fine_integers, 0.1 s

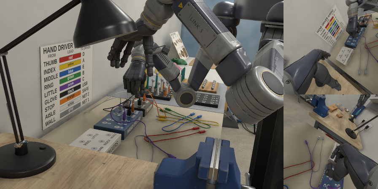R 416 -114 165, -10 5 -99, 43 90 0, 9, tips 17 30 106, 18 64 108, 6 43 74, -10 40 66, -22 39 59. L 480 168 338, 5 2 -100, -59 81 -2, 96, tips 15 12 123, 21 -106 124, 4 -106 125, -13 -107 122, -28 -104 102. Base. Camera 588 975 500, -16 -95 -28, -99 14 6
41619,-11373,16505,-6628,-29570,-384,853,1745,3016,10615,1776,6393,10752,643,4344,7366,-978,4030,6598,-2152,3936,5914,48030,16815,33809,-9575,29362,-19,9600,1505,1200,12308,2109,-10567,12423,400,-10620,12530,-1253,-10689,12155,-2813,-10438,10222,0,0,0

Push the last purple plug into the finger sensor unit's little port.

40438,-9357,16148,-3060,-31096,-99,863,1732,3011,10615,1778,6365,10743,639,4337,7338,-980,4036,6613,-2074,3943,5930,48022,16794,33821,-9573,29351,-31,9600,1505,1200,12308,2110,-10566,12423,400,-10620,12530,-1253,-10689,12155,-2814,-10438,10222,2,5,-1
